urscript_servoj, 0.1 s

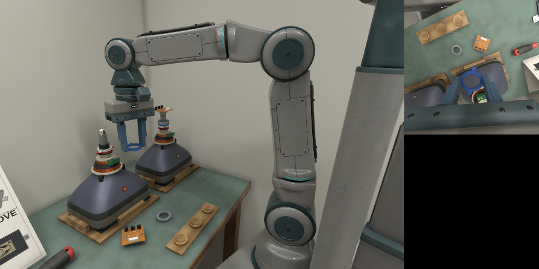R joints -24 4 12 94 -1 83 36, 396 242 1016, -1 0 -100, -2 100 0, 41. Torso joints 320. Camera -140 489 1247, 69 -64 -33, -67 -74 2
servoj([-0.4255, 0.0688, 0.2124, 1.6326, -0.0133, 1.4470, 0.6226])
rq_move(161)
set_torso([0.320])

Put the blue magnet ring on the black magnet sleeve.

servoj([-0.4249, 0.1767, 0.2050, 1.4193, -0.0379, 1.5467, 0.6547])
rq_move(175)
